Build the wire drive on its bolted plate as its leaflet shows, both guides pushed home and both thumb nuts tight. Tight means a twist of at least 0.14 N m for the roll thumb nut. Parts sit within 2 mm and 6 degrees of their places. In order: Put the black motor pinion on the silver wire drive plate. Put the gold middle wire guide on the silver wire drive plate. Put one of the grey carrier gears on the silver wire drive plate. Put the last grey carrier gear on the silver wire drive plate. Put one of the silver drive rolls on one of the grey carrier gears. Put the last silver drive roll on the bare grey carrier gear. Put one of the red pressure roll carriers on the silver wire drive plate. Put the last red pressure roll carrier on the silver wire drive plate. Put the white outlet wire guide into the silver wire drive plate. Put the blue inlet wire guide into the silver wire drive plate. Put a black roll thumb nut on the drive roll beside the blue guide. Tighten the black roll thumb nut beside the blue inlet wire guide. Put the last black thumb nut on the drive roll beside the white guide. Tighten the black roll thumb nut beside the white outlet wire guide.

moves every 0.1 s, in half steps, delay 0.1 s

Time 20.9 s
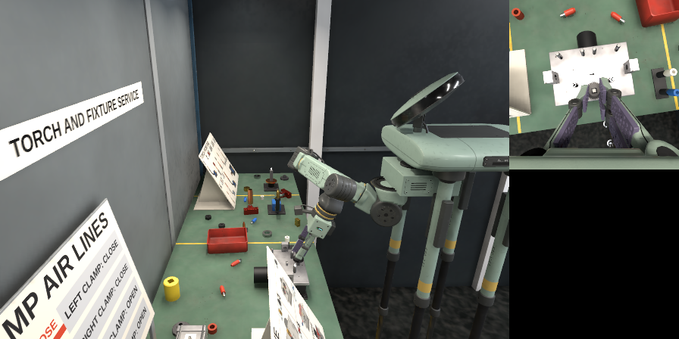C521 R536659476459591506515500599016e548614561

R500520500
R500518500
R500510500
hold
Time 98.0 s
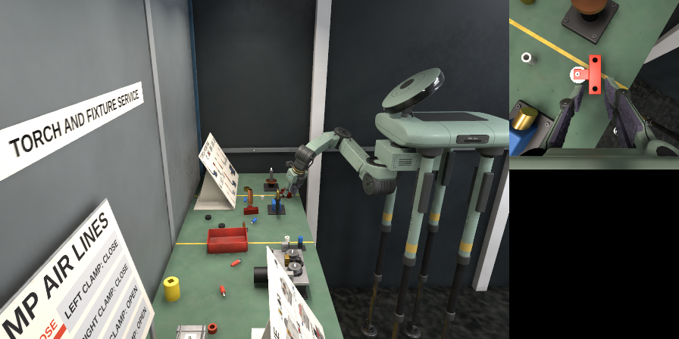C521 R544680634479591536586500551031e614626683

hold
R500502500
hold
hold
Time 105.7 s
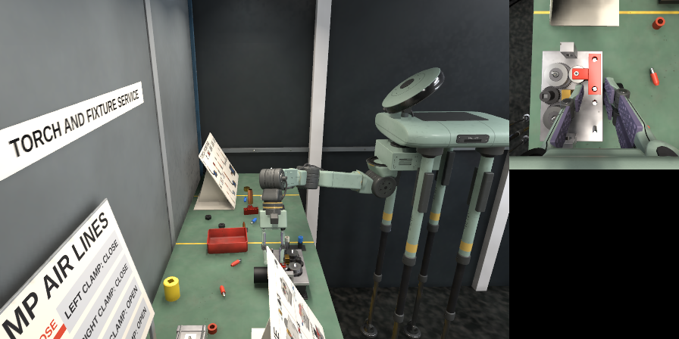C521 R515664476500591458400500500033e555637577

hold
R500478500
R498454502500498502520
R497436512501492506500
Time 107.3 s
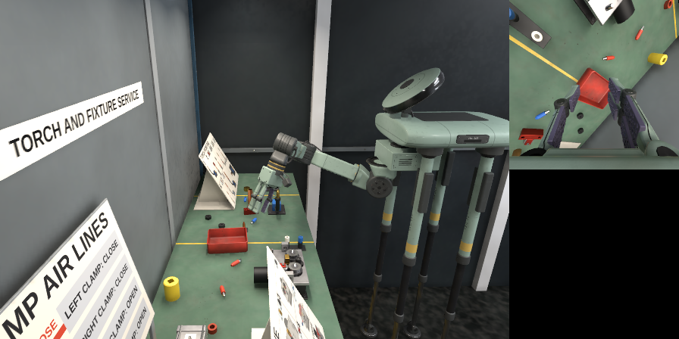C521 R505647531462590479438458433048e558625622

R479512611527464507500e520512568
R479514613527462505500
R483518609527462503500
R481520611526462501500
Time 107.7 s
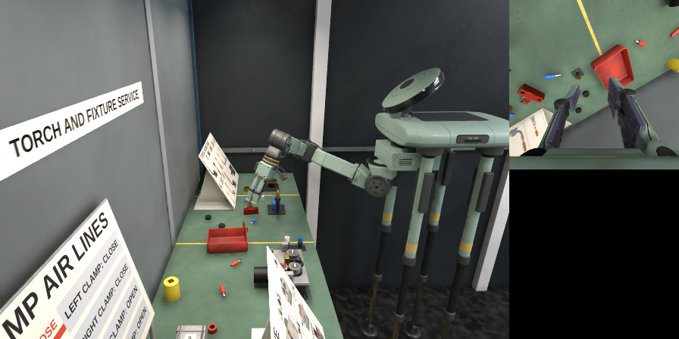C521 R501649555461591485463470412048e562628639

R481522609526462497500
R481530609525462493500
R482536603525462491500
R486546586523462487500
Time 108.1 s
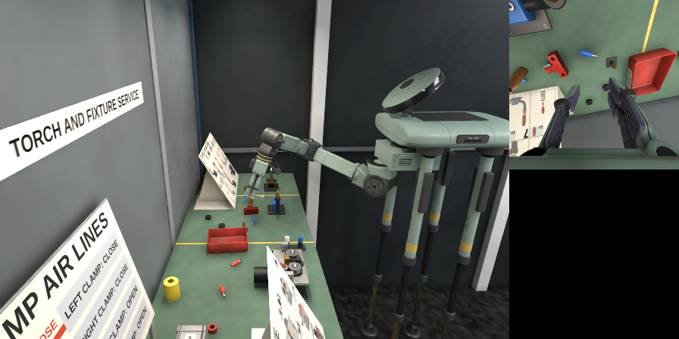C521 R497654579466594492490488401048e568631651

R490556568520466486500
R495558539513478488500
R498546514505490495500
R500524502
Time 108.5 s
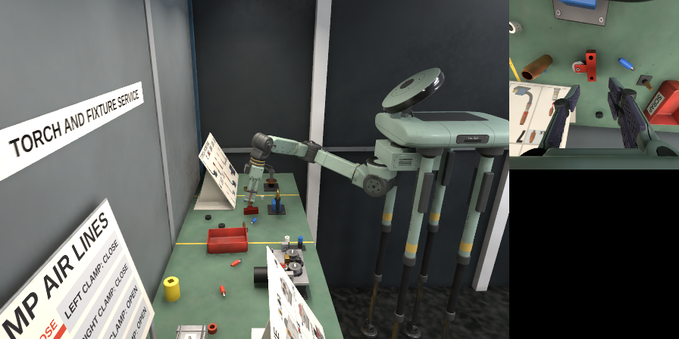C521 R494666594476597498514501401048e570636655

R500508500502500500500
hold
hold
hold
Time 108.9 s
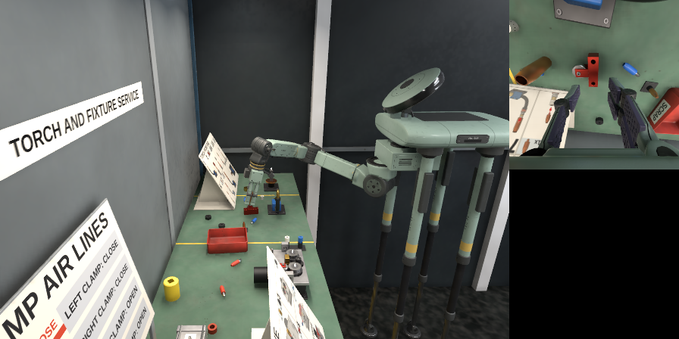C521 R494669594477597499515502401048e570637656

R492494499499502492490
R482496500500502484500
R478518501501500478500e475484457
R478538501501500474500e472492453
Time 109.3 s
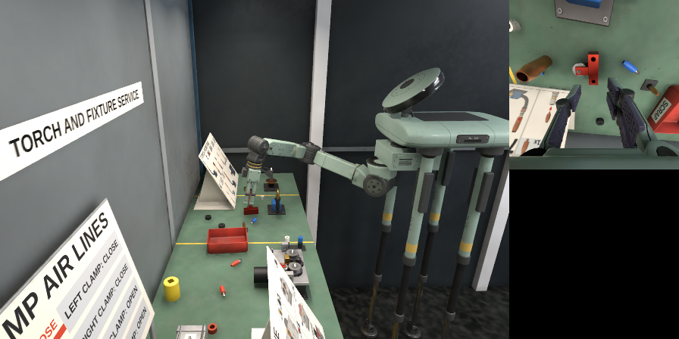C521 R493668594483598499514501401041e568636652

R484544502501500478500
R494544501502500486500
R500538500501500494500
R502530500500500498472
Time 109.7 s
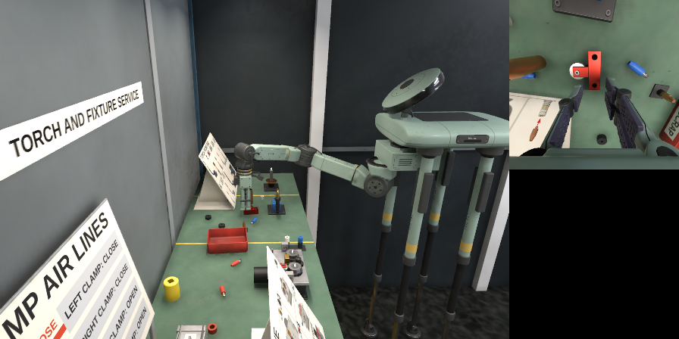C521 R489677595499600500515500401038e563637644

R500520500
R500510500
hold
hold
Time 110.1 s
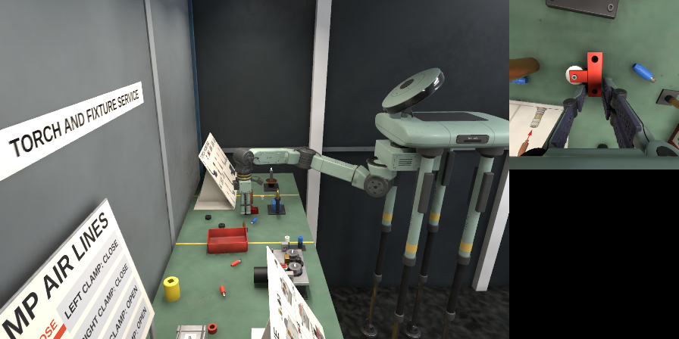C521 R489682595500600499515499401024e562639645

hold
hold
hold
R500498500
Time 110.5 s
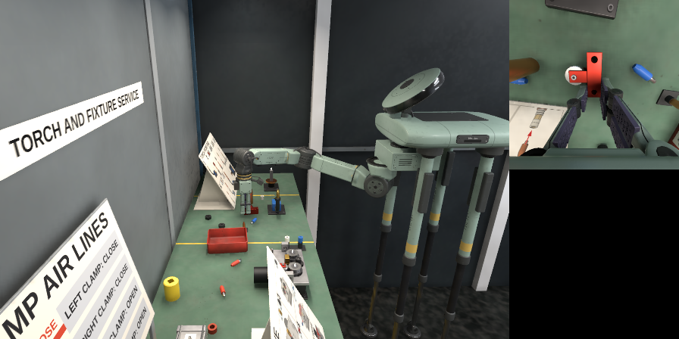C521 R489682595500600499515499401020e562639645

R500486500
R500474500
R500470500
R500472500
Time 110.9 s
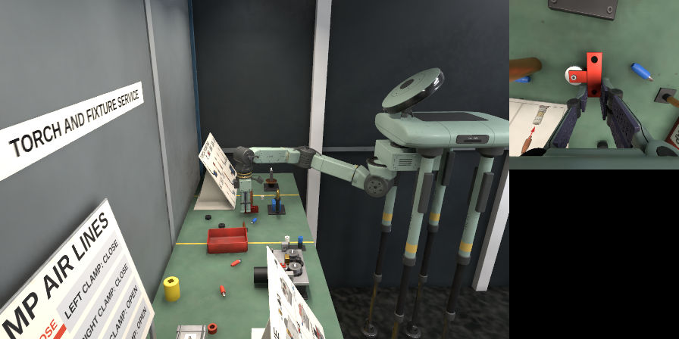C521 R489679595500600499514499401020e562638644

R500484500
hold
hold
R503484488501510506500
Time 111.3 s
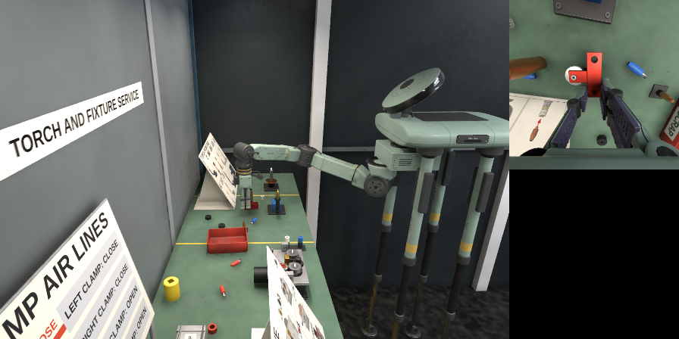C521 R489676595500600499515499401020e562636644

R507468471499520512500
R512456446496530517500
R518456427492538519500
R520458413488542521500
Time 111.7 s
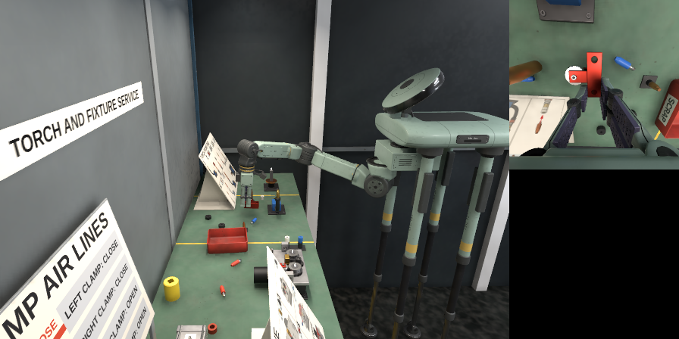C521 R491670588492600499501499400020e563633644

R521460407484544520500
R523462403482544516500
R523464401480544514500
R523468403477542511500
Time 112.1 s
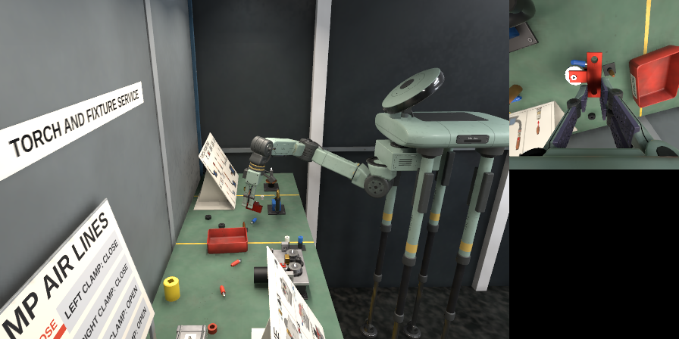C521 R495661568476597494469487406020e563627640

R525468402477542507500
R525470400476542501500
R526472398477542495500
R525476400480542486500
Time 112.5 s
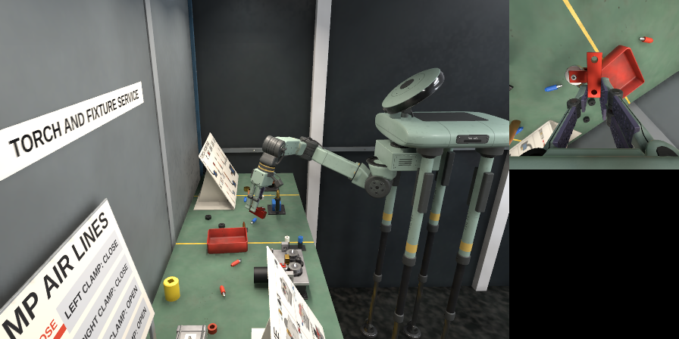C521 R500654547468594488443470424020e561623630

R526476398484542482500
R526478398489542479500
R527482400493544479500
R527486400497544476500
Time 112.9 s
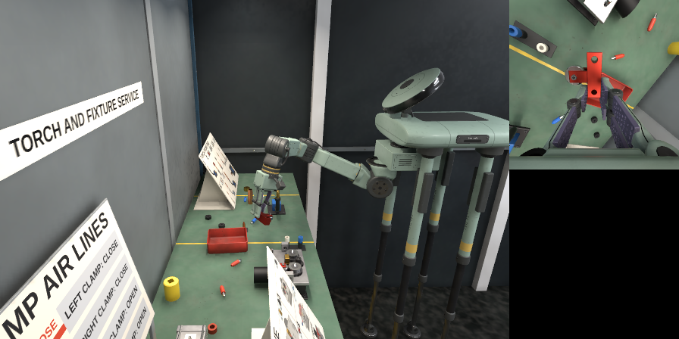C521 R505649524476596486418472450020e558619610

R527488400501544476500
R525496404506542479500
R525506408508540481500
R518522433508534485500
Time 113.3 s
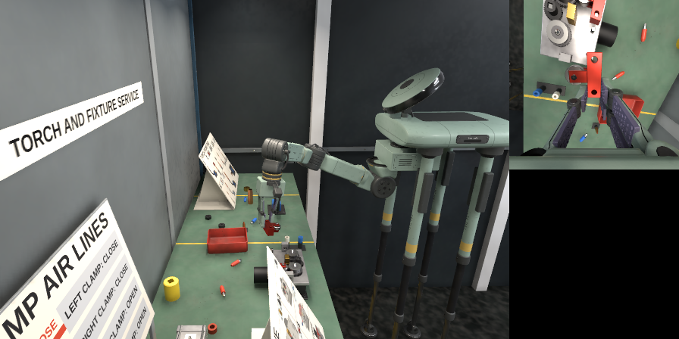C521 R511647503490599493403489480020e561618580

R511534458509528487500
R506534479505516493500
R503528494502506498500
R498524502
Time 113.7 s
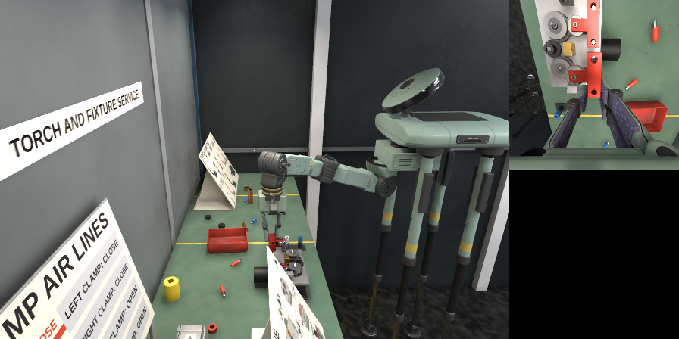C521 R514653492499600500400499500020e568622559

R498524502
R500516500
hold
hold
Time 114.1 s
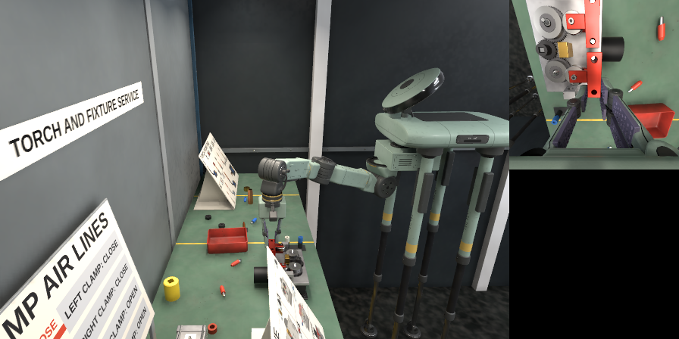C521 R514658492500600500400500501020e565624562

hold
hold
R502502500500498502500
R504506500500496502500
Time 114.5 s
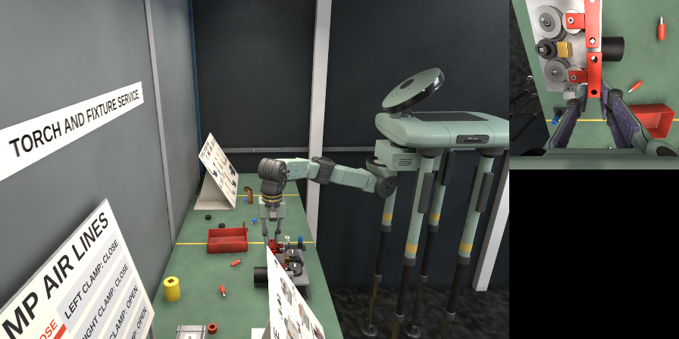C521 R514658492500600500400500500020e565624562

R502512500
R500516500
hold
R500502500
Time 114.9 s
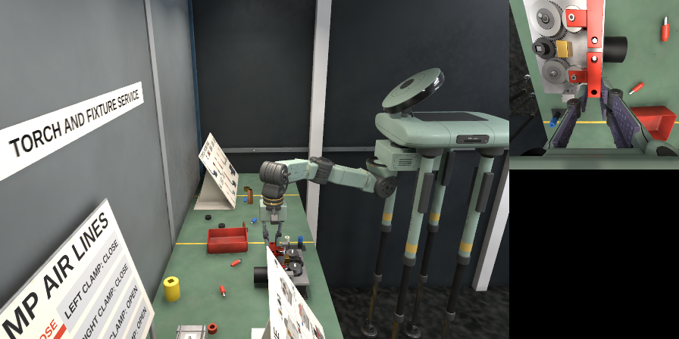C521 R515661492499600500400499499020e564625564

hold
R500500500
R500502500
R500512500
R500520500
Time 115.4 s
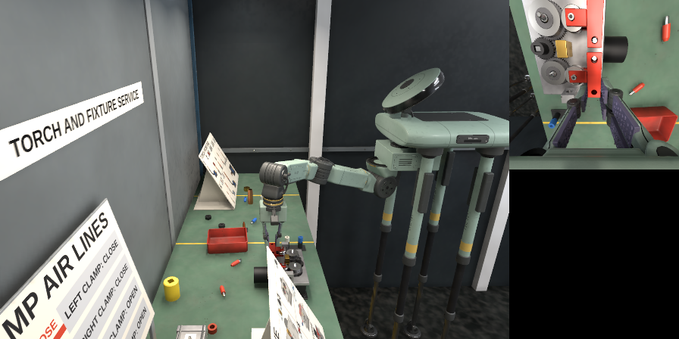C521 R515662492499600500400499499020e563625565

R500514500
R500504500
hold
hold
R500500500502500500515
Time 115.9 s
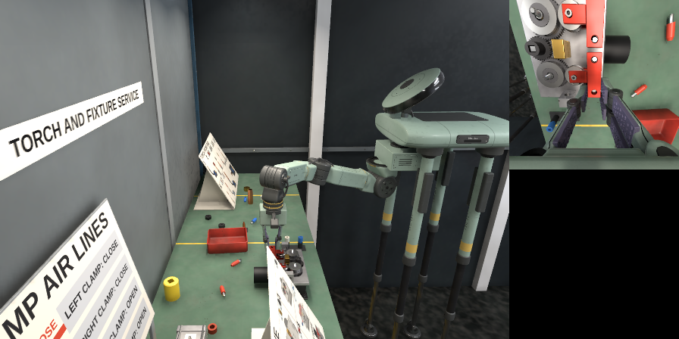C521 R515664492499600500400499499020e562627566

R500500500502500500508
R500500500500500500500
hold
hold
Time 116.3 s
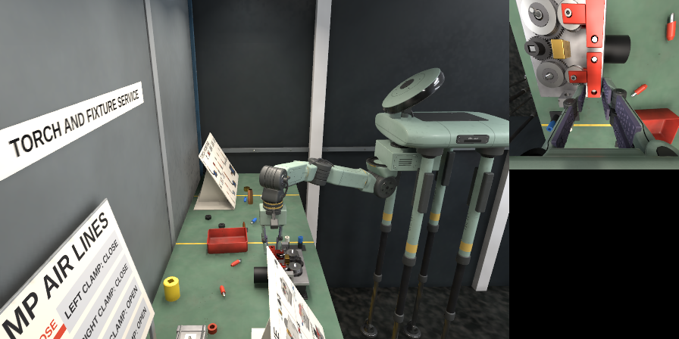C521 R514664492499600500400499499028e563627565

hold
R500478500
R500456500498502502524
R502446502495512513500
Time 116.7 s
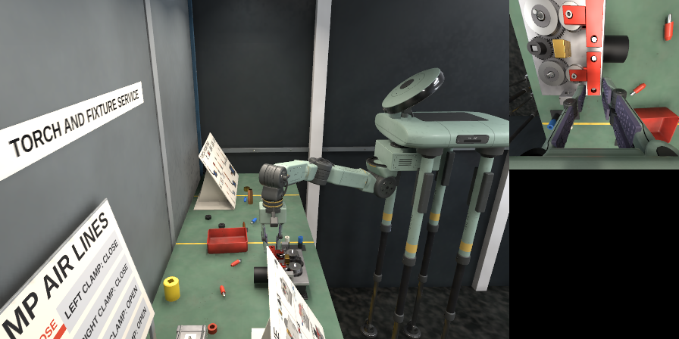C521 R514661492499600500400499499028e563626565

R503452510493524523500
R505460522487534528500
R512466531481540530500e480466605
R523474542481546528500e484480601
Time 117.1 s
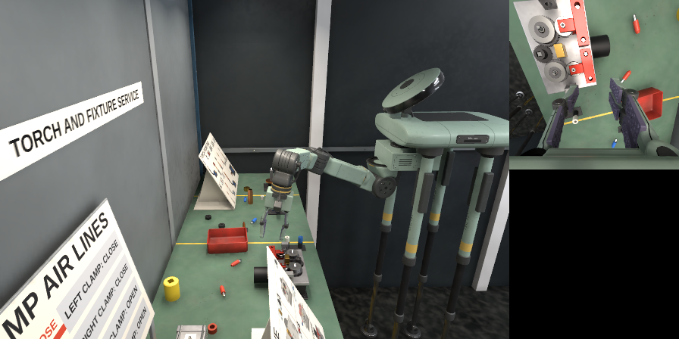C521 R515652495481598495404482520052e562618575

R528480547485550526500e489490582
R528486547491546525500e490502554
R527490541497542527500e498496530
R529494543491542529500e504484538
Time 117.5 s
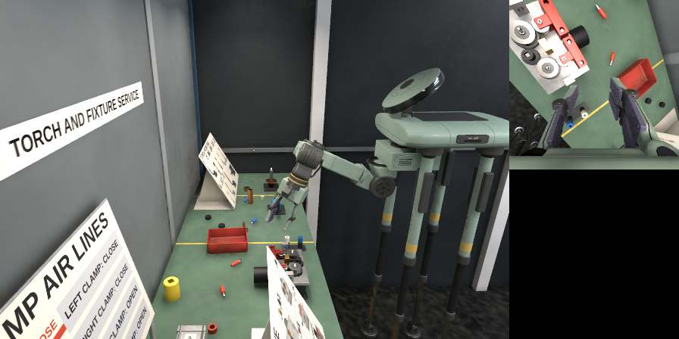C521 R521647505459591496422467552052e560616593

R534494546482544534500e506482550
R534496550472542536500e496504551
R534498548468540536500e495510545
R534506546466538536500e501504542
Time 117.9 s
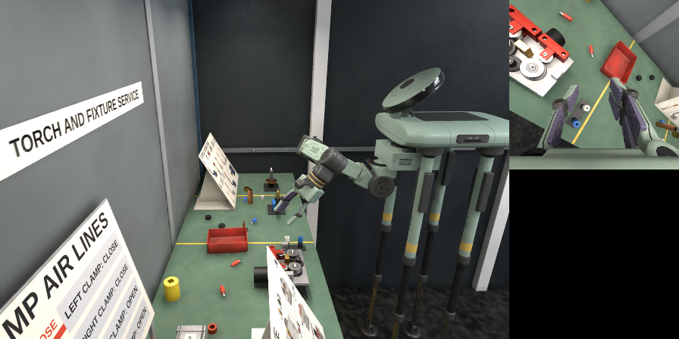C521 R528646515436577499452461578052e560614603

R533512544464536536500
R525528537462534535500
R515544526460532535500
R508554515458526535500
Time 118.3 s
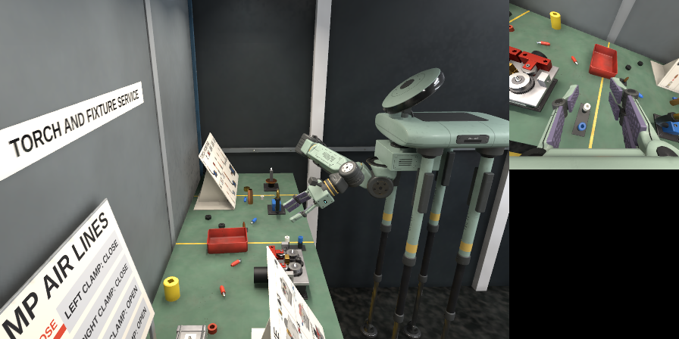C521 R535650524417556500484477596052e560614611

R505556507460522533500e489518475
R502550502472514521500e491514475
R500540500487506510500e494512481
R500524500
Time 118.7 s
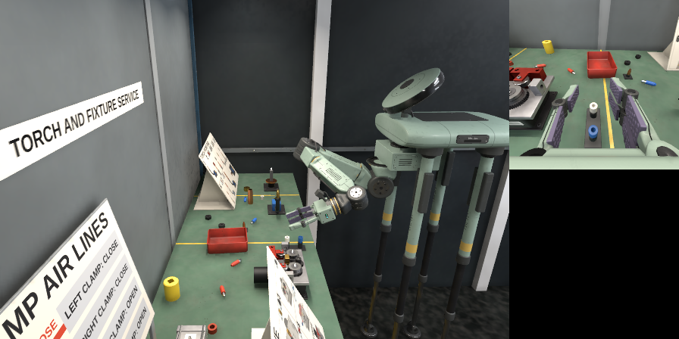C521 R536661525407537500499500600052e558618607

R500508500
hold
hold
hold
R494514501500502498490
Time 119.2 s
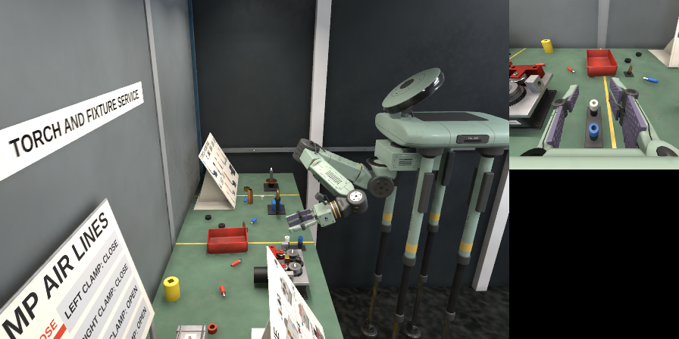C521 R535663525407537500500500600052e557619606

R488528499
R490536499502500500500
R494534501
R498530500
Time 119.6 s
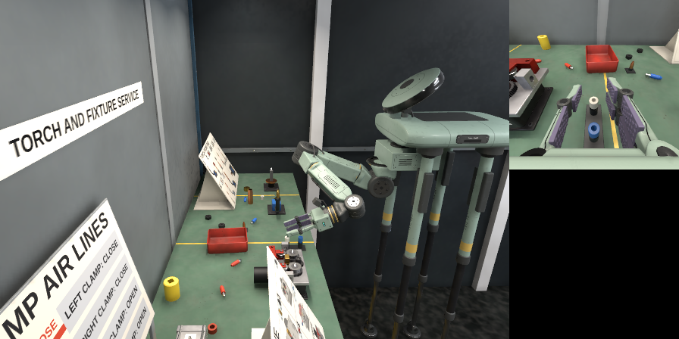C521 R534669525407538501501499600042e556622605

R500524500500500500467
R502516500
hold
R500502500
